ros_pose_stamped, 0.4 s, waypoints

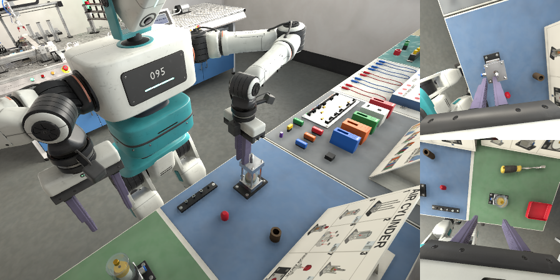R 304 -288 233, 0 0 -100, -8 -100 0, 71. L 357 117 136, 0 0 -100, 98 -18 0, 16. Base. Camera 696 -318 684, -57 51 -65, 71 70 -7
right_pose: {position: {x: 0.3044, y: -0.2879, z: 0.2332}, orientation: {x: -0.999, y: 0.042, z: 0.000, w: 0.000}}
right_gripper: {position: 0.0715}
left_pose: {position: {x: 0.3575, y: 0.1175, z: 0.1358}, orientation: {x: -0.769, y: -0.639, z: -0.001, w: 0.001}}
left_gripper: {position: 0.0162}
base: {forward: 0.0000, left: 0.0000, turn_left: 0.000}

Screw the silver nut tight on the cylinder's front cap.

right_pose: {position: {x: 0.3036, y: -0.2885, z: 0.2341}, orientation: {x: -0.999, y: 0.040, z: 0.001, w: 0.001}}
left_pose: {position: {x: 0.3575, y: 0.1172, z: 0.1358}, orientation: {x: -0.421, y: -0.907, z: -0.003, w: -0.001}}
base: {forward: 0.0001, left: 0.0000, turn_left: -0.001}
